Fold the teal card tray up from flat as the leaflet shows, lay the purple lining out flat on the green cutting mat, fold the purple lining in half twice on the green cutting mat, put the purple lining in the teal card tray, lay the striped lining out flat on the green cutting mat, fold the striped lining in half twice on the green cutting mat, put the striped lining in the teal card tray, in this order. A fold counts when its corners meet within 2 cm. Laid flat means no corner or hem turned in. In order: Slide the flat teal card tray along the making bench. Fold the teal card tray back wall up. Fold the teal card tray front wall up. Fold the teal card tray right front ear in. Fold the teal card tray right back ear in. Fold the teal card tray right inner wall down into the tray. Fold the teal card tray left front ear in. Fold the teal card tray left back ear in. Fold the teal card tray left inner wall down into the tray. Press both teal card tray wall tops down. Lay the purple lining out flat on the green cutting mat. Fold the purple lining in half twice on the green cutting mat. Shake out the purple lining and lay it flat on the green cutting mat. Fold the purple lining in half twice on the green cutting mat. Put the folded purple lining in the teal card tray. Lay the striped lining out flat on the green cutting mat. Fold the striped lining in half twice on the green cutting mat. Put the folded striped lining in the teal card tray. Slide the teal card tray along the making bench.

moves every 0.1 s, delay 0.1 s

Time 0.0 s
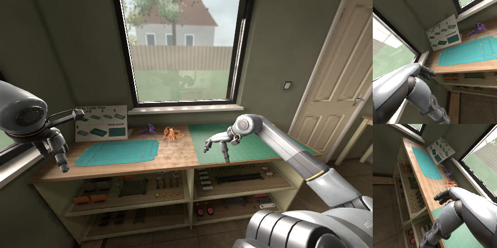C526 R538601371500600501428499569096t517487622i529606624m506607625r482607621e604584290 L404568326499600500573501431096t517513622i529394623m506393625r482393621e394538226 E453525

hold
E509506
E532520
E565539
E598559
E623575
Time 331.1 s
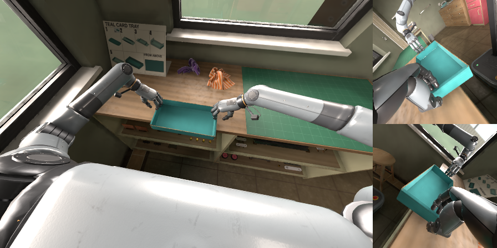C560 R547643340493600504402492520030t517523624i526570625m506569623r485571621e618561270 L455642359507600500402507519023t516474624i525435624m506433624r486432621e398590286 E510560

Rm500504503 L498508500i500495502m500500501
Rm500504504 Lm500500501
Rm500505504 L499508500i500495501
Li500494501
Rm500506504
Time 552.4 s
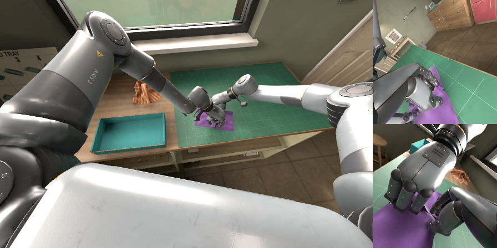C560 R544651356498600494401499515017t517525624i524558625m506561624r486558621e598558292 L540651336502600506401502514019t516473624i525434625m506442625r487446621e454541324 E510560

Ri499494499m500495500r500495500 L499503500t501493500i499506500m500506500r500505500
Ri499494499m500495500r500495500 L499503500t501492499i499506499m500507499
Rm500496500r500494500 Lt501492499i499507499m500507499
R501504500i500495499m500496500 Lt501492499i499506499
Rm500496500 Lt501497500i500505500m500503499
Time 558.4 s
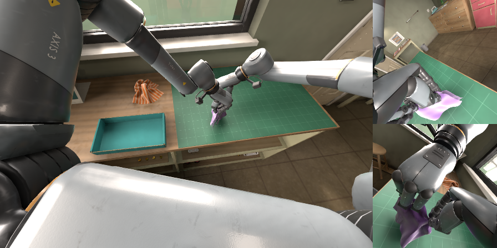C560 R544623356497600494401498515000t516532623i523547624m506547624r487547621e603540288 L540622336502600505401502515000t515466624i524451624m506450626r487452621e456514317 E510560

hold
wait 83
R500502500 L499501500
R499504500 L499504500
R498505500 L498505500500500501500
R498505500500500499500 L498506500
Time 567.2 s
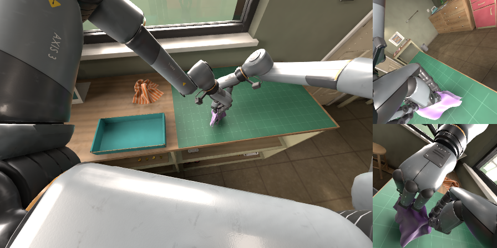C560 R544624356497600494401498515000t516532623i523547624m506547624r487547621e603541288 L539623336502600505401502515000t515466624i524451624m506450626r487452621e456514317 E510560

R498505500 L498505501
R497505500500500499500 L497505501
R496505500 L497505500
R497504500500500499500 L497505500
R497504500 L496504501500500499500
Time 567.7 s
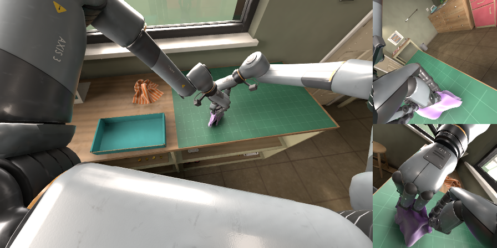C560 R542627356498600493401499515000t516532623i523547624m506547624r487547621e602542289 L538626336502600505401501515000t515466624i524451624m506450626r487452621e455516318 E510560

R496504501500500499500 L496504501
R496504501499500498500 L495504500500500499500
R496503501 L495504501
R495503500500500499500 L496504501499500498500
R495503500500500499500 L496503500
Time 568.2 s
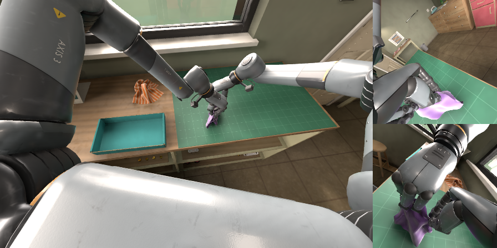C560 R540629356501600492401502515000t516532623i523547624m506547624r487547621e600542291 L536628337503600505401502515000t515466624i524451624m506450626r487452621e452519319 E510560

R495503501500500498500 L495503500
R495503501 L495503500500500499500
R495503501500500498500 L495503500500500498500
R495503501 L494503501500500498500
R495503501500500498500 L494503501500500498500
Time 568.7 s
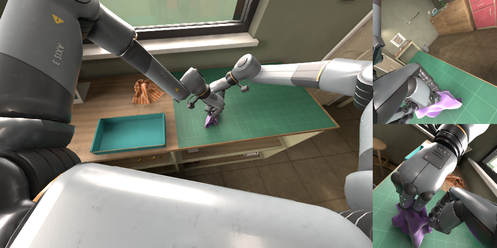C560 R538631357503600492401505515000t516532623i523547624m506547624r487547621e597543293 L534630337506600504401505515000t515466624i524451624m506450626r487452621e447523320 E510560

R495503500 L495502500500500498500
R495502500500500498500 L495503500499499498500
R495503500 L495503501
R495503501500500498500 L494503501500500499500
R495503501 L494503501500500498500
